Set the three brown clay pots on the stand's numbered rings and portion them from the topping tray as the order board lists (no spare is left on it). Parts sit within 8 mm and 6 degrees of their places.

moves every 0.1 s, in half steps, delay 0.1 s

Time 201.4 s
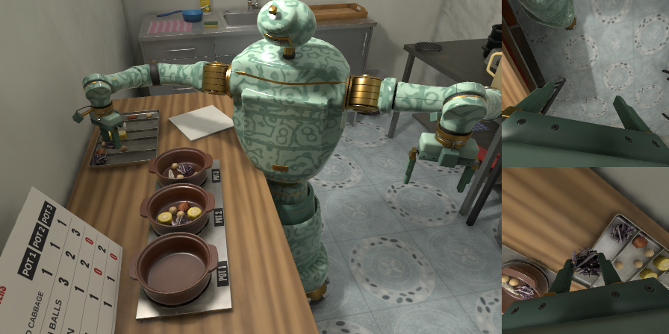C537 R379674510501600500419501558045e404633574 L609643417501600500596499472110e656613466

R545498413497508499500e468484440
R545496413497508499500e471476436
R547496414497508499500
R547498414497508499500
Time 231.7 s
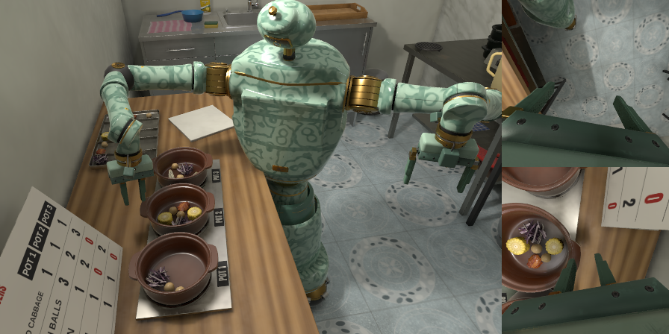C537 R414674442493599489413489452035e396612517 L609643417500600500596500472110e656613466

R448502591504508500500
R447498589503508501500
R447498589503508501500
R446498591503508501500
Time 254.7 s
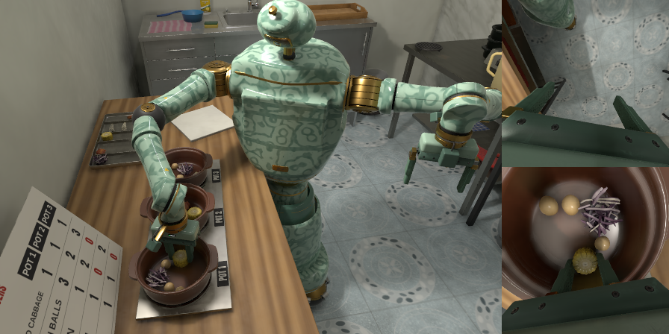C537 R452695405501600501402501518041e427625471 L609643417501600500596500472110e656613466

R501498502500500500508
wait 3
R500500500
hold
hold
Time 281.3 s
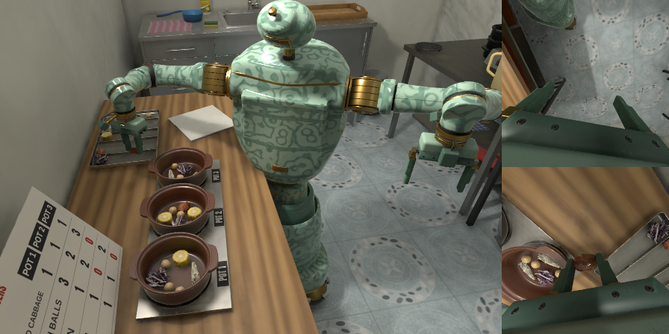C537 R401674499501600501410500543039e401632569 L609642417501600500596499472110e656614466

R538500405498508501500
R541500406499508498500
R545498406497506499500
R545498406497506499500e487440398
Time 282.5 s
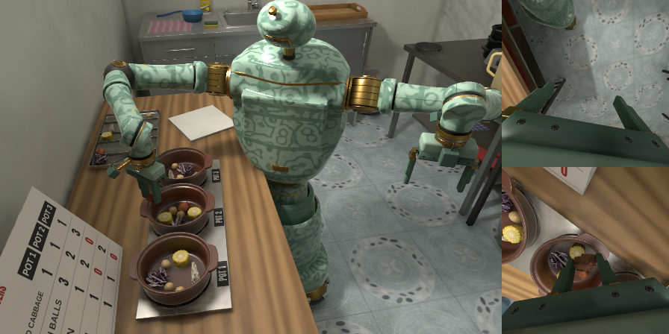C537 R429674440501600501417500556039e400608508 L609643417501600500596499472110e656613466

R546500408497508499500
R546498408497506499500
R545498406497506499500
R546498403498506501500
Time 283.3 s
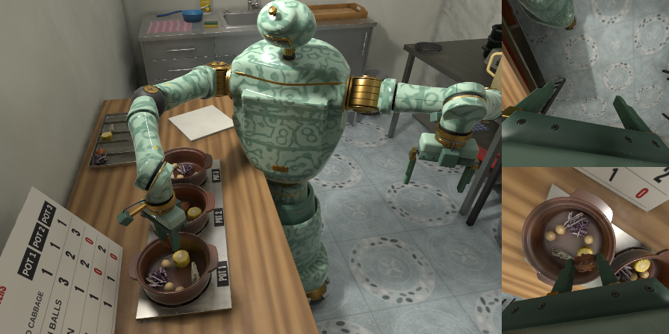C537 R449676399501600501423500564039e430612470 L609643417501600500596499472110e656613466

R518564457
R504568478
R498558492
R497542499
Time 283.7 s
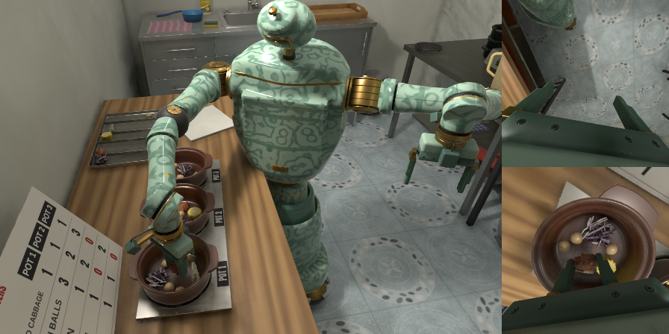C537 R453690391501600501425500566039e446624462 L609643416501600500596499472110e656613466

R498530501
R498522501
R500518500
R500508500
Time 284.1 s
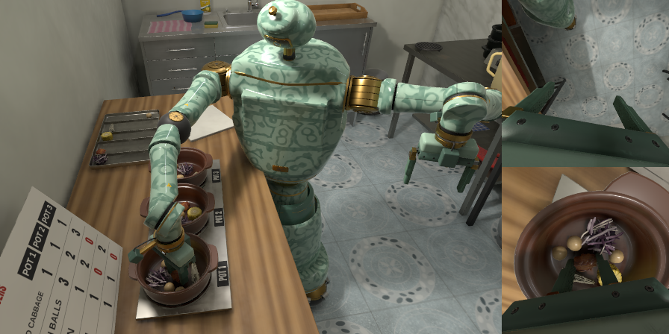C537 R452696391501600501425500566039e447628462 L609643417501600500596499472110e656613466

hold
hold
R499500503500500500508
hold
hold
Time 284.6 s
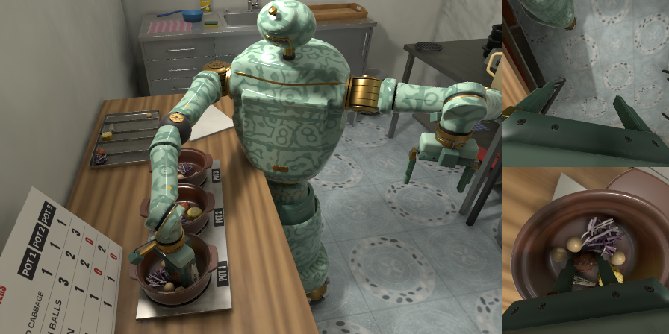C537 R452697391501600501425500566047e447628462 L609643417501600500596500472110e656613466

R500498500
hold
hold
R501490502
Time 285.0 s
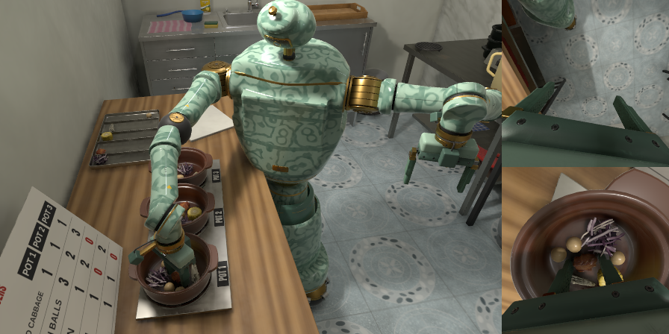C537 R452697391501600501425500566047e447628462 L609643417501600500596500472110e656613466

R501480502
R501464502
R499448503
R499430503
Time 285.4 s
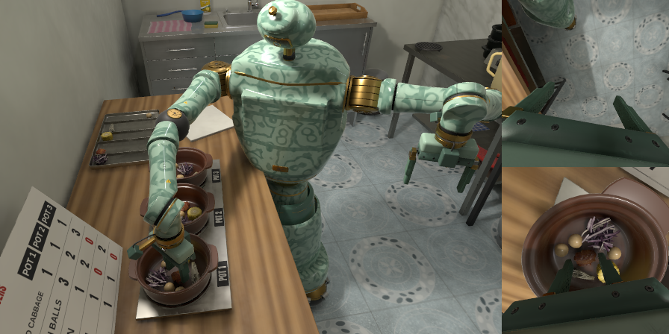C537 R452689391501600500425500566047e445623462 L609643416501600500596500472110e656613466

R499418503
R497408511
R491406525500498500540
R479416545500496500540
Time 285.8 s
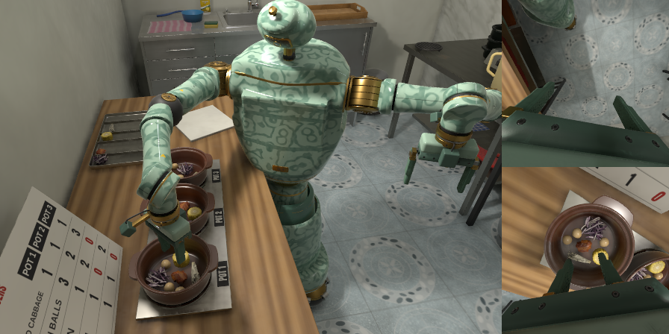C537 R452672393501600500425501566047e442614464 L609643416500600500596500472110e656613466

R470432563502494499540
R462448579502494499530
R457462586502492499500
R454472590502492499500
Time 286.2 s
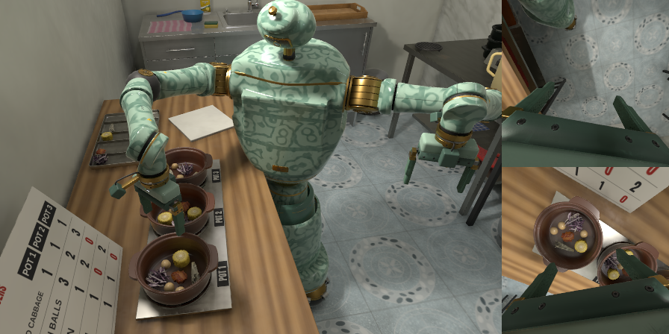C537 R445658407501600500422501562110e427602475 L609643416500600500596500472110e656613466

R454478592502492499500
R454482592502492499500
R454484592502492499500
R452482593503492501500
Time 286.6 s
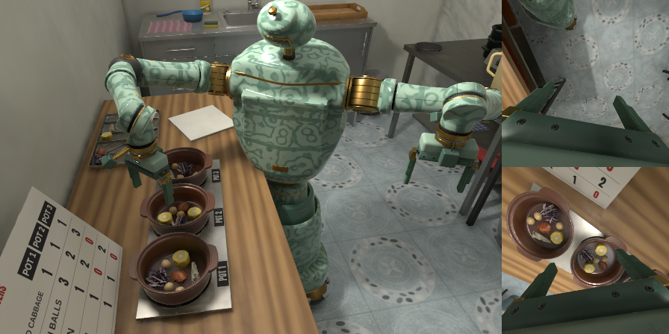C537 R434653430501600499418501557110e407598498 L609643417500600500596500472110e656613466

R454480592503492501500
R455480591502492499500e463498592
R455482591502492499500
R456482589503492501500
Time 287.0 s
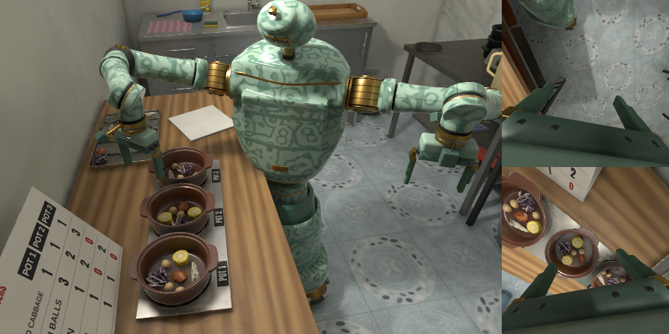C537 R424649450501600499414501551110e399598518 L609643417500600500596500472110e656613466

R459484580503492501500
R467486567502494499500
R476490553502494499500
R484494538503496501500
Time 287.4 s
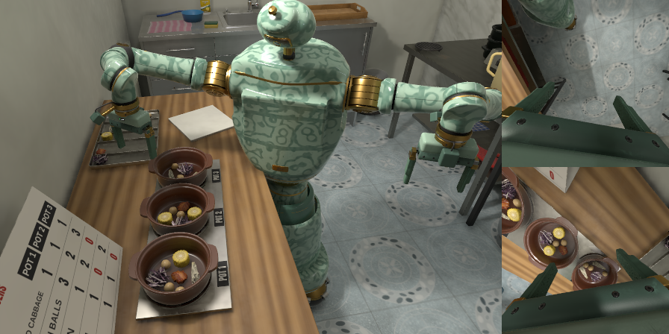C537 R417646465501600499412501547110e395603533 L609643417500600500596500472110e656613466

R492498523e496516514
R496498509
R497500504
hold
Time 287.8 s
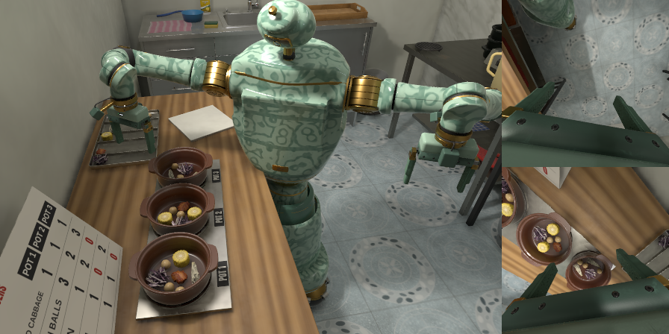C537 R415645467501600500411501546110e395605535 L609643417501600500596500472110e656613466

hold
hold
hold
hold
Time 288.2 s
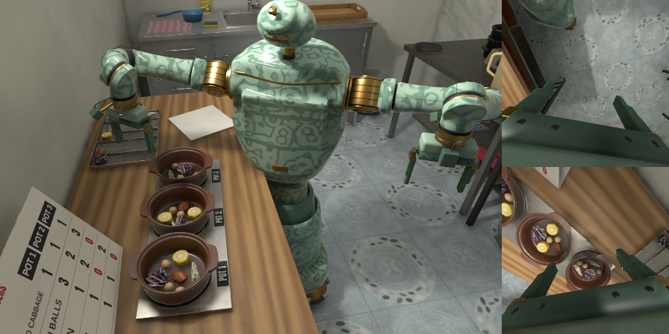C537 R415645467501600501411500546110e395605535 L609643417501600500596499472110e656613466

hold
hold
hold
hold
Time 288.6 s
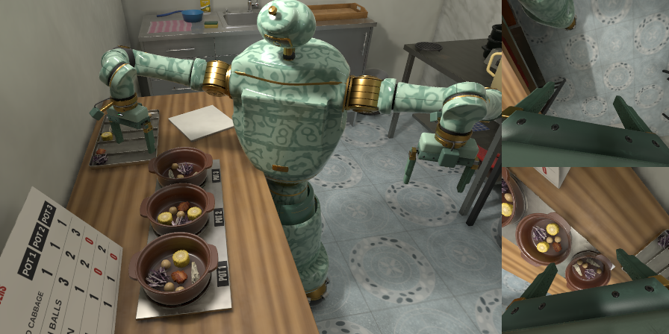C537 R415645467501600501411500546110e395605535 L609643417501600500596499472110e656613466

done
